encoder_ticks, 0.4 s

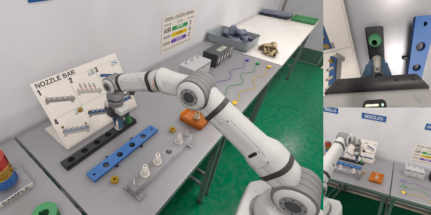R joints 0 55 58 0 67 -86, 764 -1 37, 0 0 -100, -100 8 0, 22. Torso joints 455. Base. Camera 205 504 716, 43 -66 -61, -82 -57 4
2049,2675,2711,2047,2808,1073,22,455,0,0,2048

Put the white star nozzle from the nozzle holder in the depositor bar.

2048,2640,2703,2047,2851,1073,13,455,0,0,2048
